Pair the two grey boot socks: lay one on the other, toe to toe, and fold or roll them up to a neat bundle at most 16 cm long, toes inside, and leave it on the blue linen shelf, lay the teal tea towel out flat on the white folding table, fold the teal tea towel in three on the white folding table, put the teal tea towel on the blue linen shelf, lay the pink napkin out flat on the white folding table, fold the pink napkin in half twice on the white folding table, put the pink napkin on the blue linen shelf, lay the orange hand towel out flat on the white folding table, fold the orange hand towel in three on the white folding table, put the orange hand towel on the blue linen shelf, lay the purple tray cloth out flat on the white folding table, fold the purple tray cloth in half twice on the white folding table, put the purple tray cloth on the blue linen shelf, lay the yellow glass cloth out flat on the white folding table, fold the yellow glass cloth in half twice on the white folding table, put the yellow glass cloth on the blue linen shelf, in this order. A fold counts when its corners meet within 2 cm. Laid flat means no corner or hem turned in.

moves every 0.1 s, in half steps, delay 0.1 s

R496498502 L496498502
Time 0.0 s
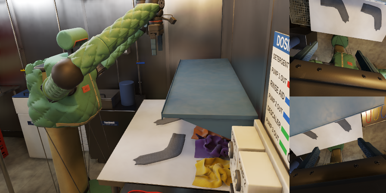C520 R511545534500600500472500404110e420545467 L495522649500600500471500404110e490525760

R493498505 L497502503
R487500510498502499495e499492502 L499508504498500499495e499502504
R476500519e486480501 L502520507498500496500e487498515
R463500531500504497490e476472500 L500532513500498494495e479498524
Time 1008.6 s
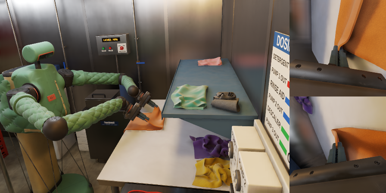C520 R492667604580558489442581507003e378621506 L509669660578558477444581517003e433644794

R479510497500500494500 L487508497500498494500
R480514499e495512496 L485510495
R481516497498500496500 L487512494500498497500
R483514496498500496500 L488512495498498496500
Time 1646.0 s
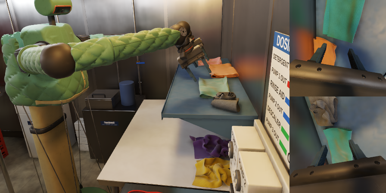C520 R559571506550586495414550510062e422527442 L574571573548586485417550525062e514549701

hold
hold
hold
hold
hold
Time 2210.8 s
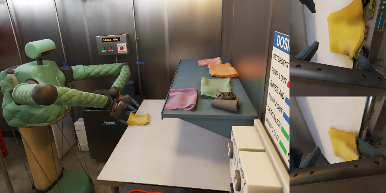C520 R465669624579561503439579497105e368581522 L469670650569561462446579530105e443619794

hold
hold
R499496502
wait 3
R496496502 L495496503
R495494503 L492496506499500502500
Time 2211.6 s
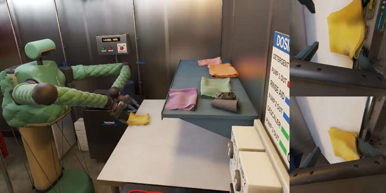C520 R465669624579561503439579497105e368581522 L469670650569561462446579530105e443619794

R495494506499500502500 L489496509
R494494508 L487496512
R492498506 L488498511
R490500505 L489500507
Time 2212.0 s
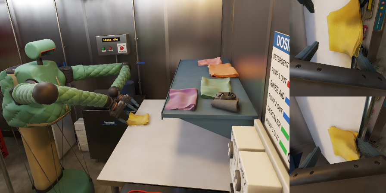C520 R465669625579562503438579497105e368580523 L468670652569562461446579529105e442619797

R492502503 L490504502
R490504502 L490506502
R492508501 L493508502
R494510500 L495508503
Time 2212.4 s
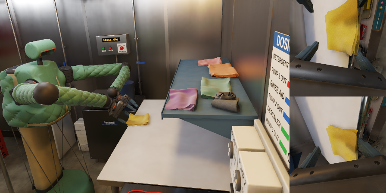C520 R463670626578562503438578497105e369581523 L466671653569562461446579529105e442620798

R494512500 L496512502
R496516502 L496516499
R496518499e512516505 L498516496
R497518497 L500516494
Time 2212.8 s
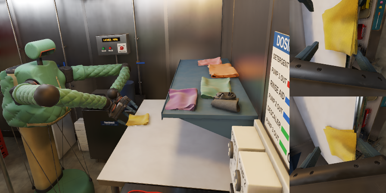C520 R462673626578562503438579497105e370584523 L465674653569562461446579529105e441622798

R497516497 L501516496
R497518497 L501518496
R497518497 L501516496
R498520499 L501518496
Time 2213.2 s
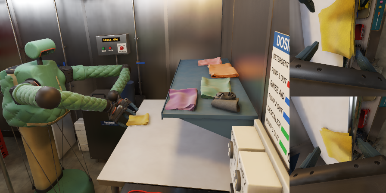C520 R462677626578562503438579497105e371586523 L466679652569562461446579529105e442624797

R498520499e510518506 L501518496
R498520499 L500518497
R497522497 L500518497e503510490
R497522497 L500518497
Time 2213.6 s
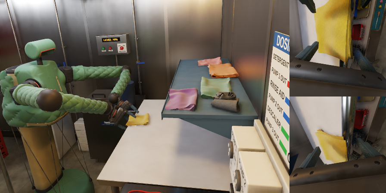C520 R462682626578562503438579497105e372590523 L467683651569562462446579529105e442627796

R498520496 L500516497
R501514496 L500514497
R500510497 L498510499
R498506499 L497506500
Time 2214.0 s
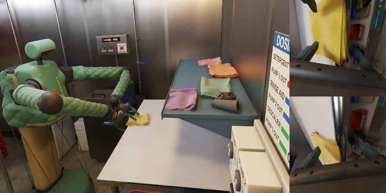C520 R463687625578562503438579497105e372594523 L467687651569562461446579529105e442629795

R497502500 L499502502
hold
hold
hold
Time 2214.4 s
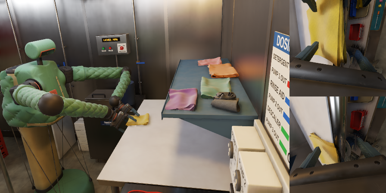C520 R463688625578562503438579497105e372595523 L467689651569562461446579529105e442630795

R500498500
L498498499
R497500500 L498500499
R497500500
R497500500 L497500500
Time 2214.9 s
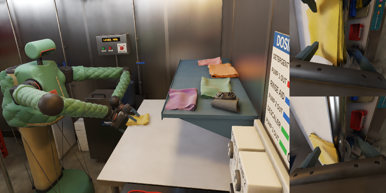C520 R463689625578562503438578497105e372595523 L468689651569562461446579529105e442630795

R498500499 L497500500
L497502500
R497500500
R497500500 L497500500
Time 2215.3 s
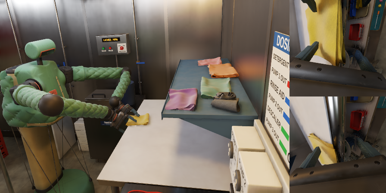C520 R463689625578562503438579497105e372596523 L467690651569562461446579529105e442630795

R497500500 L497500500
L498500499
R497500500 L498500499
L497500500
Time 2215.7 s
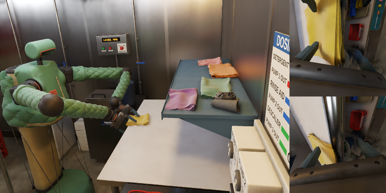C520 R463690625578562503438579497105e372596523 L468690651569562461446579529105e442631795

R497500500 L497500500
R494500500 L496500499
R490502499 L496500499
R489500501 L494500500
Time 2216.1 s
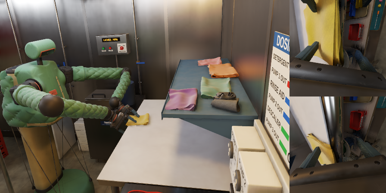C520 R462691625578562503438579497105e372597523 L467691651569562461446579529105e442631795

R489500501 L494500500
R487500500 L494500500
R487502500 L496500499
R490502499 L496500499
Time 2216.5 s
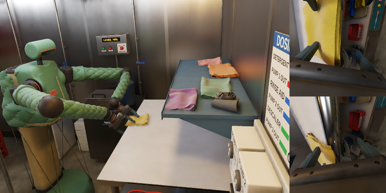C520 R460691625579562503438579497105e372598522 L467692651569562461446579529105e441632795

R493500499 L496500499
L496500499
hold
R497500500 L497500500
hold
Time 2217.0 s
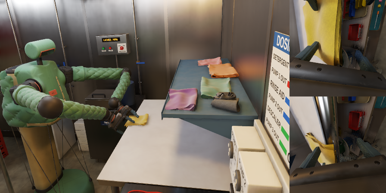C520 R459691625579561503439579497105e371598522 L466692651569561461446579529106e441632794

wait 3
R497494500 L499496502
R497490500 L499492502
R499486502 L498486499
R499482502 L498480499
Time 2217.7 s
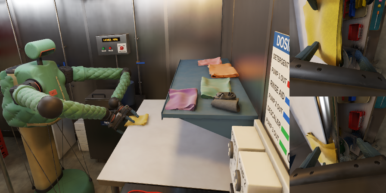C520 R459691625579562503438579497105e371598521 L466691651569561461446579529105e441632795

R500480497502502501500 L498478499
R502482494 L498482499
R508482494500502500500 L501484496
R512482492500502500500 L504486495
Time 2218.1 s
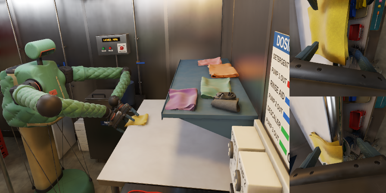C520 R459687625578562503438578498105e370596521 L466688651569562461446579529105e442630795

R512482492500504500500e505488507 L507486498
R512482492 L506484500
R508484497500502500500 L503484500
R505484497 L501486498
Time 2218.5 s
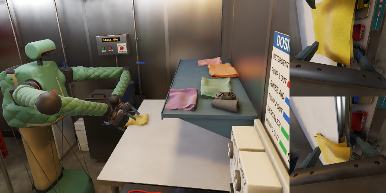C520 R462684623578562501438578499105e370593522 L468685650569562461446579529105e442629795

R500488497 L501488498502498501500
R500488497 L500488500e505490491
R498486499 L497488500
R498486499 L497488500
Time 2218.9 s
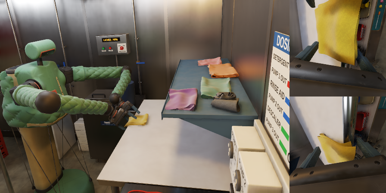C520 R464682622578562501438578499105e370591521 L469683650569562462445578529105e442627794

R498488499 L498488499
R498486499 L498488499
R497486500 L497488500
R499484502 L496488502
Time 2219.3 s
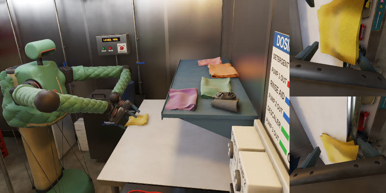C520 R464680622578563501437578500105e369590521 L469681650569562462445578529105e443626794

R497482500 L495486503
R497480500e503490503 L495486503
R497482500 L493488502
R494488500 L493488499
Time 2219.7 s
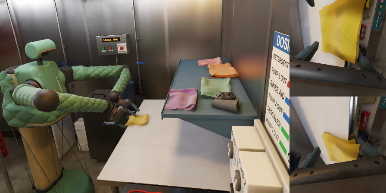C520 R463677622578563501437578500105e368588521 L468679651569562462445578529105e442624795

R492492501 L493490499
R493490502 L494486500
R493490502 L496486502
R494488500 L496484502
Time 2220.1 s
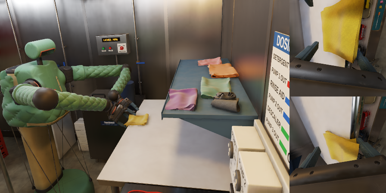C520 R462675623578562501438578499105e368586521 L467677651569562463445578529105e442623795

R496488499 L497486500
R497490500 L497488500
R497490500 L498488499
R500490500 L500488497
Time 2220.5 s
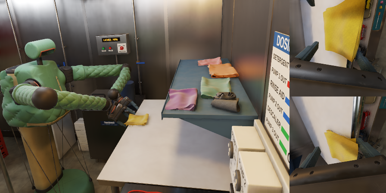C520 R462673623578562501438578499105e367585520 L467674651569562462445578529105e442622795

R500490500 L500488497
R500490500 L498490499
Re505496507 L499490502
R497494500 L499492502
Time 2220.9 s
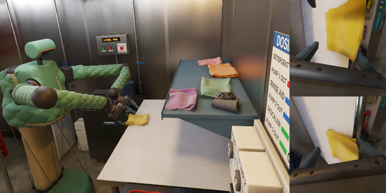C520 R462672623578562501438578499105e367585521 L467672651569562462445578529105e443621795

R499494502
hold
hold
hold
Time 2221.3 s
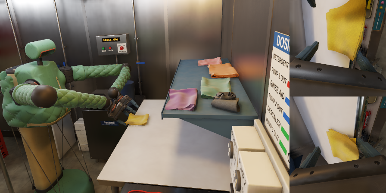C520 R462671623578562501438578499105e367583521 L467672651569562462445578529105e442621795

hold
L494500500500500500491
L492504501500500500472
L489508504
L485512505501502498461e500506500
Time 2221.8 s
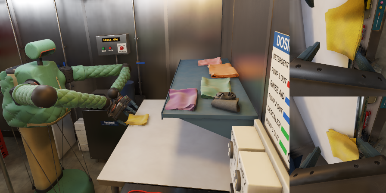C520 R462671623578562501438578499105e367583521 L467673651568562462445578529088e442622795

L486512507
L486512507500500500487
L489510507
L492508506498500499488
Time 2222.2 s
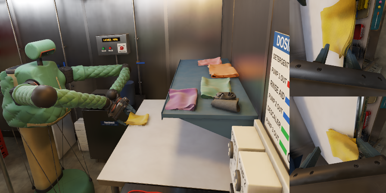C520 R462671623578562501438578499105e367583521 L464676652568562462445578530047e442623796

L492506503
L490508502500500500491
L490508502
L492506503500500500494
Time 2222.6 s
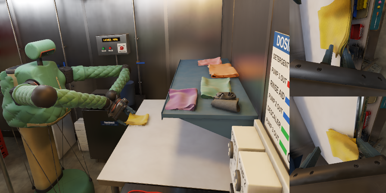C520 R462671623578562501438578499105e367583521 L463678653569562462446579530026e441625797

L493504505
L493502505500500500494
L493502502
L494502500501500498495
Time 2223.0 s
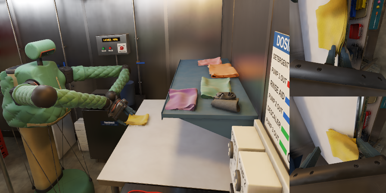C520 R462671623578562501438578499105e367583521 L461680654569562462446578530014e441626798

L494502500
L493502502500500500497
hold
L496504502
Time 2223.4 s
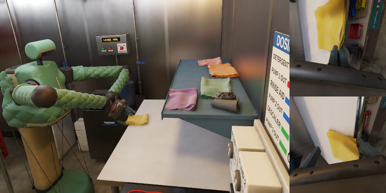C520 R462671623578562501438578499105e367583521 L461680654569562462446579530005e441627798

L496506502
L494504500
L494504500502500501490
hold
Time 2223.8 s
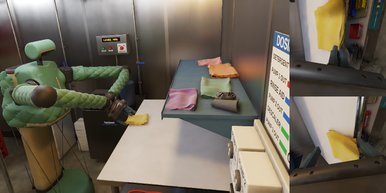C520 R462671623578562501438578499105e367583521 L460681655569561462447579529005e440627798

hold
hold
L494506500
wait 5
R496496499 L496502499
R490496499501502498500 L496500499503500505500
R487496500 L496496499
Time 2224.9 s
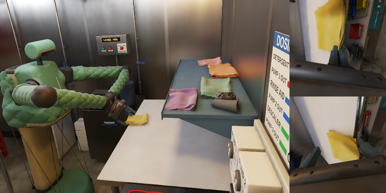C520 R462671623578562501438578499105e367583521 L460681655570560462447580529005e441627798

R486498501498500499503 L494492500
R485498503 L494488500
R483500504500498500495 L494488500e504486495
R482502503 L497486500502500501500
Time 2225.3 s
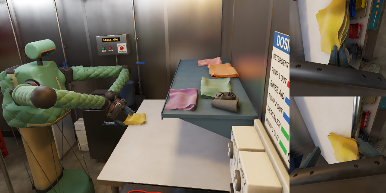C520 R460671623579562500438579499108e366584520 L460679655568563462445578530004e441626798

R482504503501498498491 L497486500
R485508505500496500500 L496488499
R486510507500496500500 L494488500
R488512508500496500500e507510504 L494488500
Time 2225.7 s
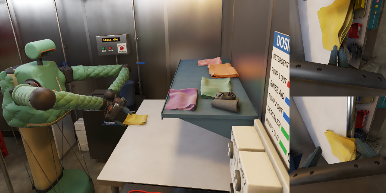C520 R457673624579562502438579499097e365586519 L460677655568563463445577531004e441623798

R489516509500496500496 L497490500
R495514509500494500500 L497492500
R499514507500492500500
R500514506500492500500
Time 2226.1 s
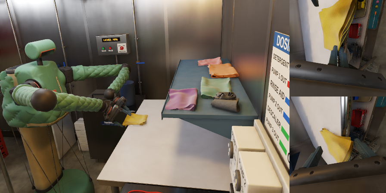C520 R455676626578562505438579496093e366588519 L459675655568563463445577530004e441623798

R500514506500494500497
R500512506501494498500
R499510507501494498500e501530496
R498506506500494500500e498534493
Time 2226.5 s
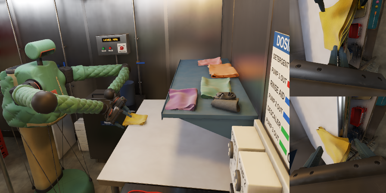C520 R456680627578562509439579493090e366591519 L459675655568563463445577530004e441623798

R497504503e498532493
hold
hold
hold
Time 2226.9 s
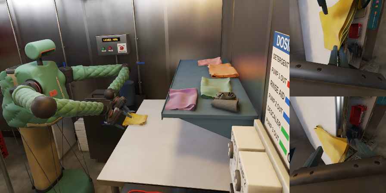C520 R456681628578562511439579492090e366595517 L459675655568563463445577530004e441623798

R500496500
R501496498
R504496498
R506496500
R504496501
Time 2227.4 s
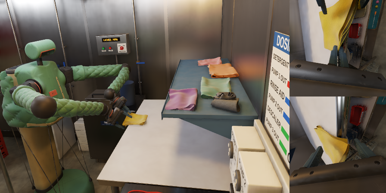C520 R456681628578562511439579492090e365595517 L459675655568563463445577530004e441623798

R503494500498502499500
R500492500
R499492502
R497490500
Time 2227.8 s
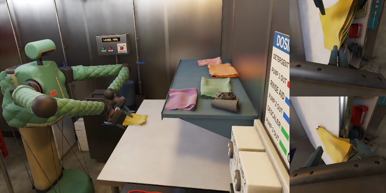C520 R457680628578561510439579492090e366595518 L459675655568563463445577530004e441623798

R496488499
R497490500
R500492500
hold
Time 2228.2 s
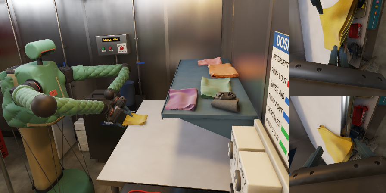C520 R457679628578561510439579492090e366594518 L459675655568563463445577530004e441623798

R501496498
R503496497
R504496498
R504498498
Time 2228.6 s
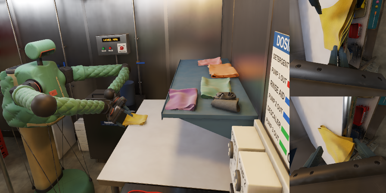C520 R458678627578561510439579492090e366594518 L459675655568563463445577530004e441623798

R503498500
R504498498
R504498498
R501500498
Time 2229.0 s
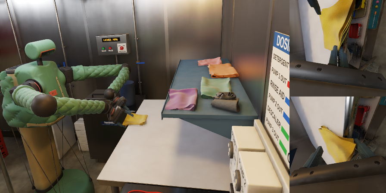C520 R459678627578561510439579492090e366594518 L459675655568563463445577530004e441623798

R501498498
R501498498
R501496498
R501498498
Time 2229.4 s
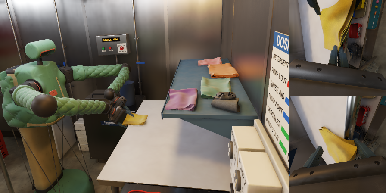C520 R460678627578561510439579492090e366594518 L459675655568563463445577530004e441623798

hold
hold
R499496502
hold
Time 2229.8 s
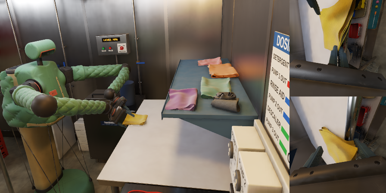C520 R461679626578561510439579492090e366594518 L459675655568563463445577530004e441623798

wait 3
R496498499
R494498500
R492498501
R490500502
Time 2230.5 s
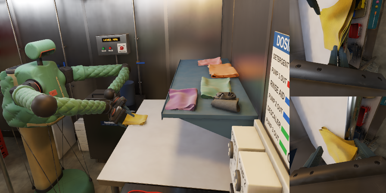C520 R461679627578561510439579492090e366594518 L459675655568563463445577530004e441623798

R489500501
R489498501
R486496501e503496503
R486494501500502500500
